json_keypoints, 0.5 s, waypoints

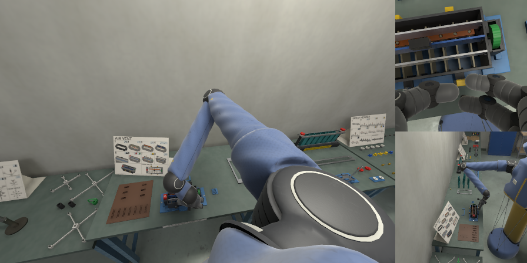R 432 -275 70, 23 -19 -95, -69 -72 -2, 3, tips 0 -14 159, 15 14 161, -15 7 158. Base. Camera 124 -63 877, 61 -52 -59, -65 -76 0
{"arm": {"points": [404.5, -252.1, 184.3, 439.7, -266.8, 69.9, 423.9, -283.3, 69.5], "thumb": [0.0, -14.4, 158.6], "index": [15.2, 14.3, 161.1], "middle": [-15.2, 7.5, 158.4]}, "base": [0.0, 0.0, 0.000]}

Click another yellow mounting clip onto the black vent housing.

{"arm": {"points": [404.1, -253.0, 178.3, 438.2, -268.5, 63.9, 424.4, -282.9, 63.5], "thumb": [0.0, -10.8, 156.5], "index": [15.2, 7.5, 157.3], "middle": [-15.2, 8.1, 158.3]}, "base": [0.0, 0.1, 0.001]}
